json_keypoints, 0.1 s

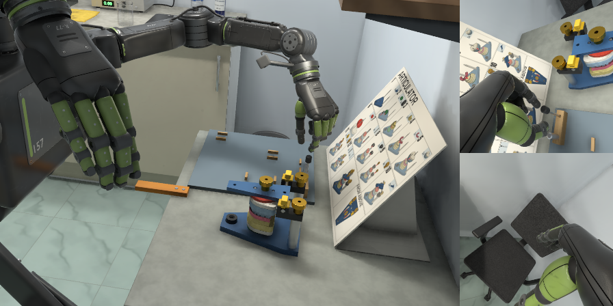R 356 -308 379, 0 0 -100, 86 -51 0, 96, tips 15 -12 123, 21 106 124, 4 106 125, -13 107 122, -28 104 102. L 573 249 141, -1 -1 -100, -66 76 0, 12, tips 15 -28 124, 16 -66 125, 7 -43 74, -10 -40 66, -21 -39 60. Base. Camera 583 -726 645, -16 85 -49, 97 22 7
{"right": {"points": [356.0, -307.6, 499.5, 306.0, -278.5, 379.4, 406.2, -337.1, 379.6], "thumb": [15.0, -12.0, 123.1], "index": [21.1, 105.7, 124.2], "middle": [4.0, 106.2, 125.3], "ring": [-12.5, 106.7, 121.6], "little": [-28.1, 104.4, 102.2]}, "left": {"points": [574.7, 249.5, 260.6, 562.9, 260.7, 140.7, 583.8, 236.6, 140.6], "thumb": [15.0, -28.0, 124.2], "index": [15.6, -66.3, 125.0], "middle": [6.6, -43.5, 73.9], "ring": [-9.8, -40.5, 66.1], "little": [-21.2, -39.3, 59.6]}, "base": [0.0, 0.0, 0.000]}

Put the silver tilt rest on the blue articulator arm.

{"right": {"points": [356.2, -307.9, 499.2, 306.4, -278.7, 379.1, 406.5, -337.3, 379.3]}, "left": {"points": [580.1, 276.4, 227.7, 568.2, 285.1, 107.7, 591.2, 266.6, 107.7], "thumb": [15.0, -31.2, 123.7], "index": [15.5, -63.8, 124.4], "middle": [6.6, -43.6, 74.1], "ring": [-9.8, -40.5, 66.2], "little": [-20.9, -39.3, 59.4]}, "base": [0.1, 0.0, 0.000]}
